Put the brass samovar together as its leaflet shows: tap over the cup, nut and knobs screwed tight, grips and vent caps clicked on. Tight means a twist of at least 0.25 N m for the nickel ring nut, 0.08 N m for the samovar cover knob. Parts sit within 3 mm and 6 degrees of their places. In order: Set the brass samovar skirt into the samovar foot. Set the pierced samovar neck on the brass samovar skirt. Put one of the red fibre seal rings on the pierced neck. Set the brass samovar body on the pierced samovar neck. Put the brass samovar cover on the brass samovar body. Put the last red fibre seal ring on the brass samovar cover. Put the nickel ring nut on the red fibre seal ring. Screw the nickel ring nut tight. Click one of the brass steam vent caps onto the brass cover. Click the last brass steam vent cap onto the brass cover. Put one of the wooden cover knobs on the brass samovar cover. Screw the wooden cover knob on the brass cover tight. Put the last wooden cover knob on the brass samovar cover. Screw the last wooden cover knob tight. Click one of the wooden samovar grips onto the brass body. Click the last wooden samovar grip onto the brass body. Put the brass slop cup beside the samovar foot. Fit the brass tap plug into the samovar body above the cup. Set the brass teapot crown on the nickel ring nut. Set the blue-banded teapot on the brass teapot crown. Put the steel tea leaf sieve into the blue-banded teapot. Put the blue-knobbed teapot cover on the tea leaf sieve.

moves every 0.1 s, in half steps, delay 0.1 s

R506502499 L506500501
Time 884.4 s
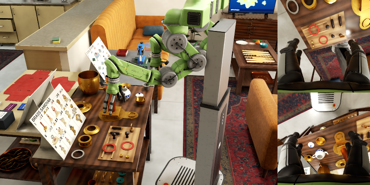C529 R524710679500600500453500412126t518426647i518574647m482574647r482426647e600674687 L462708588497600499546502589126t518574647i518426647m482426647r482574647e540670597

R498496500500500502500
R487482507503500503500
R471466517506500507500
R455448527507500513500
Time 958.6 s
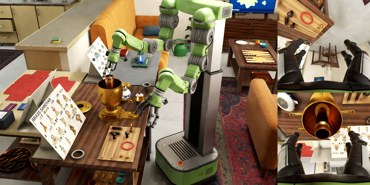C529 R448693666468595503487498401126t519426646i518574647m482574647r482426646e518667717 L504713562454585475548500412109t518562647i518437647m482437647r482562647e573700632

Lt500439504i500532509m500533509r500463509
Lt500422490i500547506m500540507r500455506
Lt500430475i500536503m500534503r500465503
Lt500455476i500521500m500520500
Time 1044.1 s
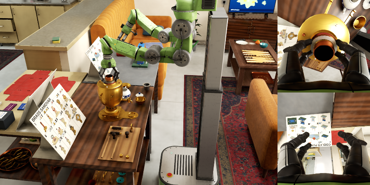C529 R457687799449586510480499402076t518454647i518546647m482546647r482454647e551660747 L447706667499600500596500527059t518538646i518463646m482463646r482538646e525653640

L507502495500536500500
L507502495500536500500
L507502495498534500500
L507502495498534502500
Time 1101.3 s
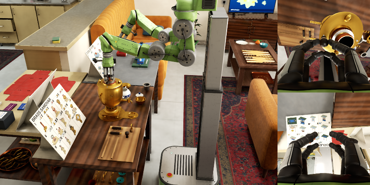C529 R457688799449585510481500402030t518477647i518523647m482523647r482477646e552660747 L449697651500600500501500600018t519517647i518483646m482494643r482506643e530645634

hold
L507504495
hold
L508504497
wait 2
L508514497
L508522497498500502500
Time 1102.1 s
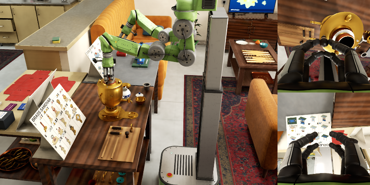C529 R457688799449585510481500402030t518477647i518523647m482523647r482477646e552660747 L449697651500600500501500600018t519517647i518483646m482494643r482506643e530646634

L508526497
L508522499500500502500
L508518497
L508516497
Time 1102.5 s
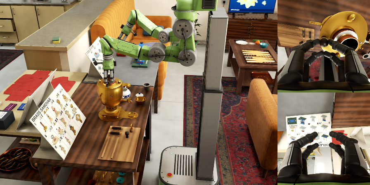C529 R457688799449585510481500402030t518477647i518523647m482523647r482477646e552660747 L449701650499600499501501600018t519517647i518483646m482494643r482506643e530648634

hold
hold
hold
L509506490500548500500
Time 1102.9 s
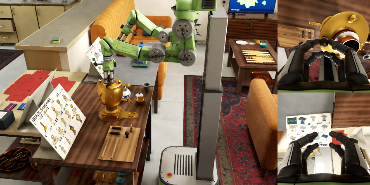C529 R457688799449585510481500402030t518477647i518523647m482523647r482477646e552660747 L449703650499600499501501600018t519517647i518483647m482494643r482506643e531649634

L505506483500594500500i500516494
L501504482500612500500
L499504482500614500500
L495504485500614500500
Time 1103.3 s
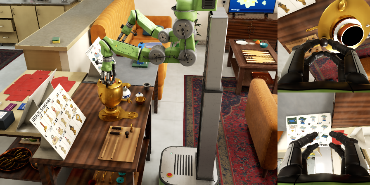C529 R457688799449585510481500402030t518477647i518523647m482523647r482477646e552660747 L448703648499600500562501578018t519517647i518483647m482494643r482506643e529652633

L492504487500612500500
L490504489498612500500t499489495i500515494m500503498r500497498
L491504493498614500500
L489504498500612500500
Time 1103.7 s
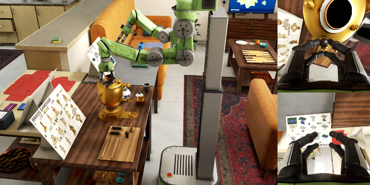C529 R457688799449585510481500402030t518477647i518523647m482523647r482477646e552660747 L445703646499600501600501504018t519517646i518483647m482494643r482507642e525655633

L490504500500612500500
L492502503500612500500
L493502507500612500500
L495502509500612500500
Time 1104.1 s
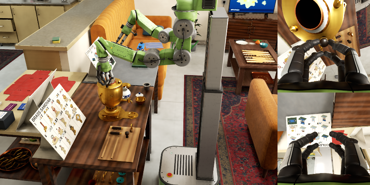C529 R457688799449585510481500402030t518477647i518523647m482523647r482477646e552660747 L442703648501600501569500428019t518517646i518483646m482494642r482507642e521657634

L498502512500612502500
L502500514500612502500
L504500513500604500500t500492497i500512496m500502499r500498499
L505500507500566500500t500497499i500504499m500501500r500499500
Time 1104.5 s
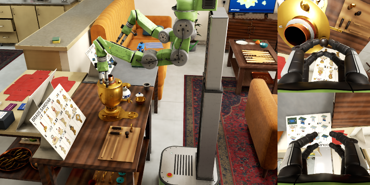C529 R457688799449585510481500402030t518477647i518523647m482523647r482477646e552660747 L441703651501600501493501400018t518517646i518483646m482494642r482507642e519659636

Lt500501500i500499500m500499500r500501500
Lt500502500i500499500m500499500r500501500
Lt500502500i500499500m500498500r500502500
L508500499500500500500t500502500i500498500m500497500r500503500
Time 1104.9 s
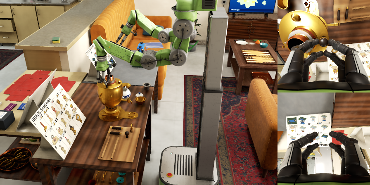C529 R457688799449585510481500402030t518477647i518523647m482523647r482477646e552660747 L440703651501600500474501404023t519519646i518481647m482492643r482508642e519659636

Lt500503500i500496499m500496500r500504500
Lt500502500i500496499
Li500495500
hold
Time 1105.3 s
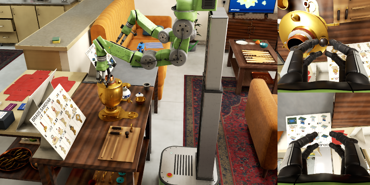C529 R457688799449585510481500402030t518477647i518523647m482523647r482477646e552660747 L440703651501600500473501404027t519522646i518479646m482488643r482512642e519659636

Li500495501
L508496501i500495501
L508494501500492500500i500494501
L507494493500452500500
L506494487500410500500
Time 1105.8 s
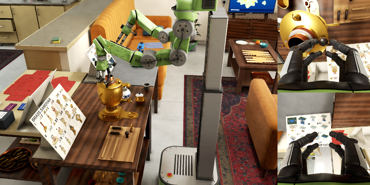C529 R457688799449585510481500402030t518477647i518523647m482523647r482477646e552660747 L441701651501600500487501401028t519522646i518478646m482488643r482512642e519658636

L507498483500390500500
L511502482500386500500i500501500m500496501r500504501
L515502483500386500500t500501500i500503500m500493503r500507503
L520502485500388500500m500491503r500508503
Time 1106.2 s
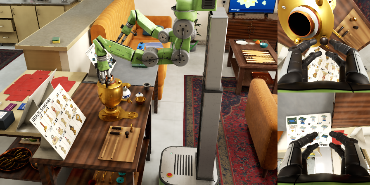C529 R457688799449585510481500402030t518477647i518523647m482523647r482477646e552660747 L441701648501600501566500425031t519522646i518475647m482485644r482515644e521654634

L522502486500388500500r500507503
L523502490500388502500m500495501
L523502494500388502500m500497501
L524504498500388500500
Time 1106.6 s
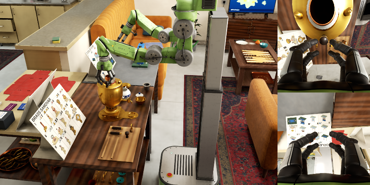C529 R457688799449585510481500402030t518477647i518523647m482523647r482477646e552660747 L445701646499600501600501500030t519523646i518477647m482478646r482522646e527650633

L523504502500388500500r500501500
L523504506502390500500
L522504509502390500500
L520504511500388500500
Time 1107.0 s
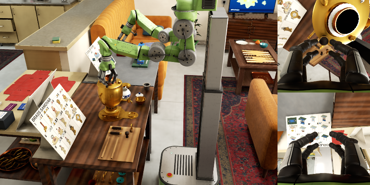C529 R457688799449585510481500402030t518477647i518523647m482523647r482477646e552660747 L448701647499600500567501575030t519523646i518477647m482477646r482523647e530645633

L516502513500388500500
L512504512500394500500t500498500i500503500m500502500r500497500
L499488508501434506500t500496500i500505500m500505500r500495500
L493476507502478510500t500500501i500505500
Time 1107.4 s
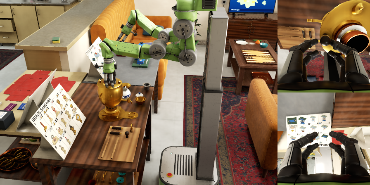C529 R457687798449585510481500402030t518477647i518523647m482523647r482477646e551660747 L452707649504600499502501600022t519517645i518479647m482479646r482520647e531643633

L485468509t500504501i500506500m500505500r500495500
L484466511t500505501i500505500m500505500r500495500
L484464511500502510500t500499500i500503499m500502499r500498499
Lt500496499i500506497m500506497r500494497
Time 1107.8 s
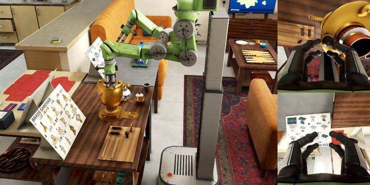C529 R457687798449585510481500402030t518477647i518523647m482523647r482477646e551660747 L452708649503600501500499600016t518516646i518485647m482485646r482515646e531643633

Lt500493498i500511495m500510496r500490496
L485464509t500494497i500511495m500511495r500489495
Lt500493498i500510497m500510497r500490497
Lt500493497
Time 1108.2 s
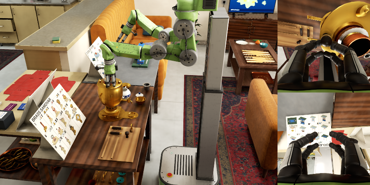C529 R457687799449585510481500402030t518477647i518523647m482523647r482477646e551660747 L452708650503600501500499600000t518511645i518496642m482494642r482506642e531643633

L488466504495502509500t500494498
L496464501t501499499i500498501m500499500r500501500
L506462497t501508501i500487503m500490502r500510502
L502450502t500515502i500481503m500483503r500517503
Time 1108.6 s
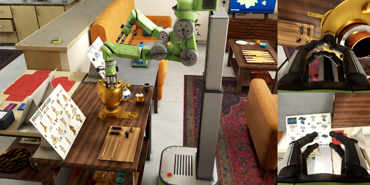C529 R457687798449585510481500402030t518477647i518523647m482523647r482477646e551659747 L455710648505600502499498600000t520506640i518494641m482491644r482509644e533645633

R500504500 L502504502500500500500t499514507i500487506m500491503r500509503
L492504501502500500500t499514511i500487510m500499502
R493504497 Lt499517513i500500502r500508505
Lt498522515i500503500r500511506
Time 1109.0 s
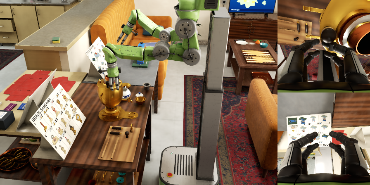C529 R458687800449585510480500402030t518477647i518523647m482523647r482477646e551659747 L458712649507600503499497600002t519499633i518481647m482483647r482508643e533645633

Lt498528518m500501500r500513506
Re476492512 L495510493502500498500t498533519r500515507e459510507
Lt497535519r500517507
L493514493t497537518r500518506
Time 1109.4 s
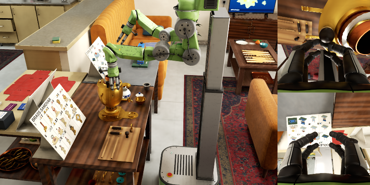C529 R458687799449585510481500402030t518477647i518523647m482523647r482477646e551659747 L458712649507600502500498600000t519499635i518483647m482484647r482510645e534646632

Re474490514 L495510495500500498500t498538518r500518506e461510509
Lt498538517r500518505
Lt498537514
Lt499537513r500515502
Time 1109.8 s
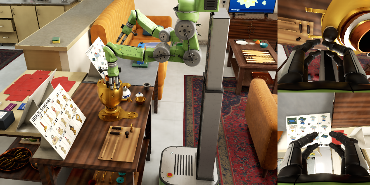C529 R457687798449585510481500402030t518477647i518523647m482523647r482477646e551659747 L458711648505600501501499600004t518504639i518484647m482484647r482516649e534647632

Lt499538513
Lt499538512r500513501
L496510503t499539512r500513501
Re476492512 L496496503t499540512e455502508
L497480505t500539512r500510501e457500507
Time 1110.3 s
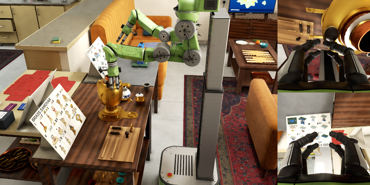C529 R457687799449585510481500402030t518477647i518523647m482523647r482477646e551659747 L458710647506600501500499600008t518507641i518484647m482484647r482521648e534647632

Re476492512 L497466505t500534508r500505500e457498509
Re476490512 L499454504502502500500r500497499e455494510
Re474488513 L500442502t501500500r500490498e453490510
Re472488513 L502438502t501492499r500489498e453488510
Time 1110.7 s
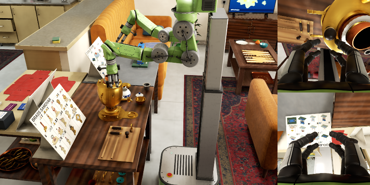C529 R456688799449586510481500402030t518477647i518523647m482523647r482477646e552658746 L457705648509600502500498600040t517539651i518484647m482484647r482526648e534648632

L500440500t501487498
L500454498t500483497
Lt500486497
Lt500491497r500499500
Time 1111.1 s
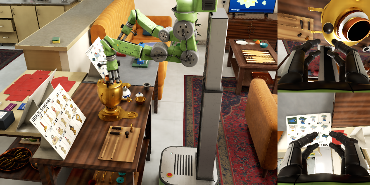C529 R457687799449585510481500402030t518477647i518523647m482523647r482477646e552658746 L459701648512599501500499600023t518523649i518484647m482484647r482517647e533647633

Lt500496498
hold
B495500500
B482500500
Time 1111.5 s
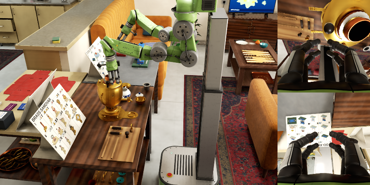C529 R457687799449585510481500402030t518477647i518523647m482523647r482477646e553658746 L459701648512599501500499600017t518516646i518484647m482484647r482516647e533646632

B469500500
B466500500
B473500500
hold
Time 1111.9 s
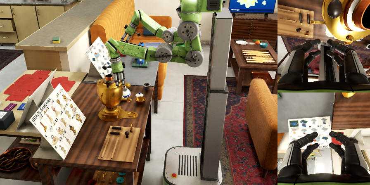C529 R470687797449585510481500402030t518477647i518523647m482523647r482477646e566658744 L473703646514599501500499600017t518516646i518484647m482484647r482516647e546647631

hold
hold
hold
L502486498
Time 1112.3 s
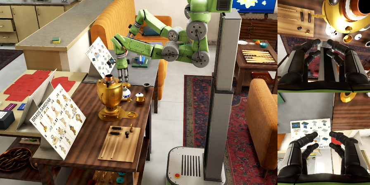C529 R469688797449586510481500402030t518477647i518523647m482523647r482477646e565657745 L470698646510600502500498600017t518516646i518484647m482484647r482516647e545646631

hold
hold
hold
L482448503
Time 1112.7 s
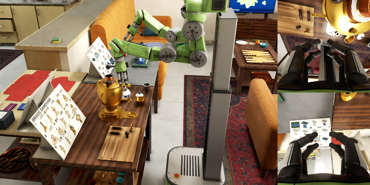C529 R471687797449585510481500402030t518477647i518523647m482523647r482477646e566658744 L474702646513599501500499600017t518516646i518484647m482484647r482516647e547647630

hold
R495506497500498498500e468492515 L500510500500502498500t500504500i500497500m500496500r500504500e459508509
R501502484502492498500e470490513 L506508499500512498500t500509500i500491500m500491500r500509500e457512509
R504504465503484495500 L506496501502524500500t500514500i500486500m500486500r500514500
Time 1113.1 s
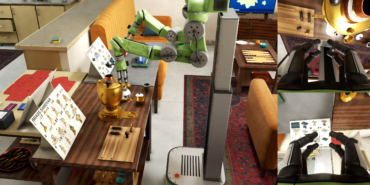C529 R470688796450586509482500402030t518477647i518523647m482523647r482477646e565657744 L472701646512599501502499600021t518519646i518482647m482482647r482518647e546647631

R503510443505472491500 L503482506504540501500t500516500i500483500m500483500r500517500
R497516421504462487500 L497478509507552503500t500517500i500482500m500482500r500518500
R488522405505452483500 L488474512507560503500t500514500i500484500m500484500r500516500
R482528395507446481500 L484476515507564503500t500509500
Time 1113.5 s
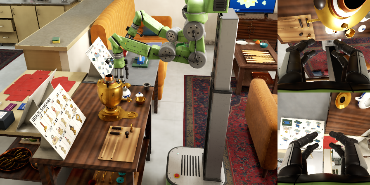C529 R469690783455589501505504400030t518477647i518523647m482523647r482477646e564656741 L470695648510599501534496594060t518539647i518463647m482463647r482538647e542645632

R482528390507442481500 L481482517505566503500
R483526387505442483500 L481488519505568503500
R487524389503440483500 L483492519505568503500e437498521
R490524390500440486500 L485498519505566503500e439494522
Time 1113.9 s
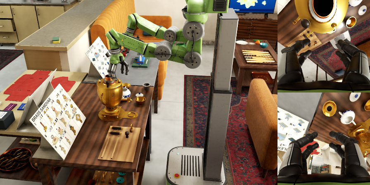C529 R464695758470595490548506412030t518477647i518523647m482523647r482477646e558653736 L464691652509600500576494565074t518545646i518455647m482455647r482545647e537645635

R489526388496442488500 L485502521505566503500e441500522
R487528389494442491500 L484506523505566503500
R486526391493440493500 L480506524503566506500
R484526393491440493500e408488485 L479504522503566506500e450506518
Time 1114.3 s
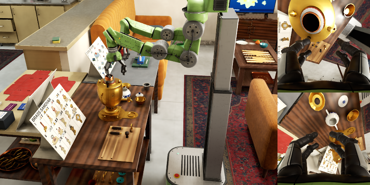C529 R461701734486597478582499442030t518477647i518523647m482523647r482477646e549649731 L458691657506600499598494520074t518545646i518455647m482455647r482545647e532646638

R487526397491444493500 L481506521503568504500
R490522404491450493500 L483504521503566504500
R494522418493460497500 L483502521505564503500
R501528433496472499500 L487504520505560503500
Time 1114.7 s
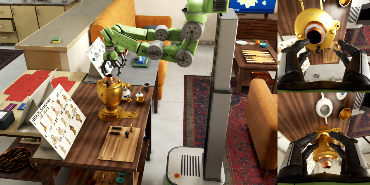C529 R458706712503595470597491480030t518477647i518523647m482523647r482477646e539647725 L452692662503600498595497470074t518545646i518455647m482455647r482545647e527647641

R503532447498484498500 L491504518503552504500
R505532457498492500500 L494504515502542502500
R505524471 L498502511502530502500
R505512483 L503500506500518502500
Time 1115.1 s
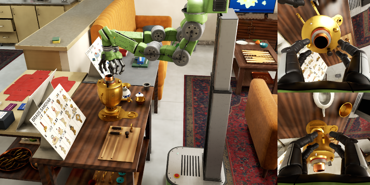C529 R457713701508595469599489492030t518477647i518523647m482523647r482477646e535649721 L447692666501600500578499437074t518545646i518455647m482455647r482545647e524648643

R505502493
L508500499
R506492499
hold
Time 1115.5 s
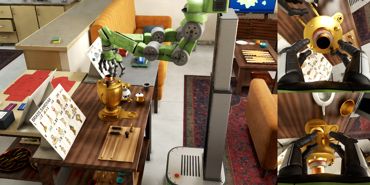C529 R457715699508595469599489491030t518477647i518523647m482523647r482477646e536650721 L447692667500600500574499433074t518545646i518455647m482455647r482545647e523648643

hold
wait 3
R502488502
R500484502 L512502500
R500484500
